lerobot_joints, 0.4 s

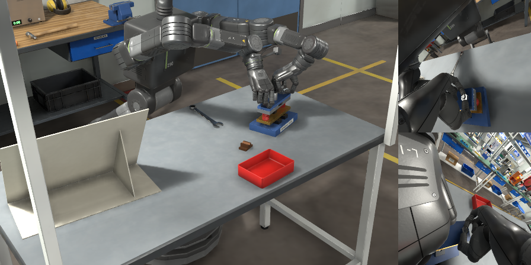R joints 128 13 -119 95 82 -81 114, 563 -64 99, 1 0 -100, 82 -57 0, 3, tips 18 33 106, 19 59 108, 7 45 63, -10 43 56, -22 42 51. L joints 104 0 -92 25 125 -115 -121, 566 59 99, -1 0 -100, 90 43 -1, 3, tips 17 -34 105, 19 -60 108, 7 -45 63, -10 -43 56, -22 -42 51. Torso joints 180. Base. Camera 1408 -1533 909, -54 69 -47, 80 60 -4
{"right_j1.pos": 128.3, "right_j2.pos": 12.5, "right_j3.pos": -118.9, "right_j4.pos": 94.6, "right_j5.pos": 81.5, "right_j6.pos": -80.8, "right_j7.pos": 114.2, "right_grip.pos": 3, "right_thumb_x.pos": 17.7, "right_thumb_y.pos": 33.4, "right_thumb_z.pos": 106.1, "right_index_x.pos": 18.9, "right_index_y.pos": 58.6, "right_index_z.pos": 108.3, "right_middle_x.pos": 6.6, "right_middle_y.pos": 44.6, "right_middle_z.pos": 62.8, "right_ring_x.pos": -9.8, "right_ring_y.pos": 43.1, "right_ring_z.pos": 56.2, "right_little_x.pos": -22.4, "right_little_y.pos": 41.5, "right_little_z.pos": 50.9, "left_j1.pos": 104.3, "left_j2.pos": -0.3, "left_j3.pos": -92.3, "left_j4.pos": 25.3, "left_j5.pos": 125.2, "left_j6.pos": -115.5, "left_j7.pos": -121.1, "left_grip.pos": 3, "left_thumb_x.pos": 17.3, "left_thumb_y.pos": -33.9, "left_thumb_z.pos": 105.4, "left_index_x.pos": 19.0, "left_index_y.pos": -59.5, "left_index_z.pos": 108.4, "left_middle_x.pos": 6.7, "left_middle_y.pos": -44.9, "left_middle_z.pos": 62.6, "left_ring_x.pos": -9.7, "left_ring_y.pos": -43.1, "left_ring_z.pos": 56.1, "left_little_x.pos": -22.4, "left_little_y.pos": -41.6, "left_little_z.pos": 50.6, "t1.pos": 180.2, "forward.pos": 0.0, "left.pos": 0.0, "turn_left.pos": 0.0}

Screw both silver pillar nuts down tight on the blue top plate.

{"right_j1.pos": 128.4, "right_j2.pos": 13.5, "right_j3.pos": -118.8, "right_j4.pos": 95.4, "right_j5.pos": 80.8, "right_j6.pos": -79.9, "right_j7.pos": 112.5, "right_grip.pos": 3, "right_thumb_x.pos": 17.7, "right_thumb_y.pos": 32.7, "right_thumb_z.pos": 105.9, "right_index_x.pos": 18.4, "right_index_y.pos": 59.1, "right_index_z.pos": 108.2, "right_middle_x.pos": 6.5, "right_middle_y.pos": 44.6, "right_middle_z.pos": 62.9, "right_ring_x.pos": -9.8, "right_ring_y.pos": 42.8, "right_ring_z.pos": 55.8, "right_little_x.pos": -22.0, "right_little_y.pos": 41.6, "right_little_z.pos": 51.7, "left_j1.pos": 104.4, "left_j2.pos": 1.9, "left_j3.pos": -91.6, "left_j4.pos": 28.9, "left_j5.pos": 125.7, "left_j6.pos": -113.3, "left_j7.pos": -117.5, "left_grip.pos": 4, "left_thumb_x.pos": 17.0, "left_thumb_y.pos": -33.1, "left_thumb_z.pos": 105.4, "left_index_x.pos": 18.8, "left_index_y.pos": -61.1, "left_index_z.pos": 108.4, "left_middle_x.pos": 6.7, "left_middle_y.pos": -44.9, "left_middle_z.pos": 63.6, "left_ring_x.pos": -10.0, "left_ring_y.pos": -43.3, "left_ring_z.pos": 55.9, "left_little_x.pos": -21.4, "left_little_y.pos": -41.6, "left_little_z.pos": 51.6, "t1.pos": 180.2, "forward.pos": 0.0, "left.pos": 0.0, "turn_left.pos": 0.0}
